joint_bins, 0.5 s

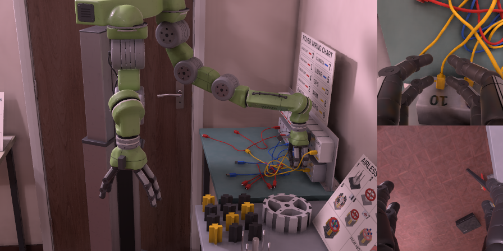R joints 63 4 82 31 109 160 42, 296 -618 265, 0 0 -100, 100 7 0, 126, tips 18 -74 147, 18 74 147, -18 74 147, -18 -74 147. L joints -3 26 34 31 37 -105 -28, 644 151 70, 7 -6 -100, -43 90 -9, 20, tips 18 17 147, 18 -18 147, -18 -17 146, -18 17 147. Torso joints 807. Base. Camera 847 -1629 918, -33 87 -37, 93 36 1

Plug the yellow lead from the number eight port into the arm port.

128 128 128 128 128 128 128 255 128 128 128 128 128 128 128 128 128 128 128 128 129 140 111 122 121 144 119 42 128 128 128 128 129 127 128 128 128 128 128 128 128 128 128 128
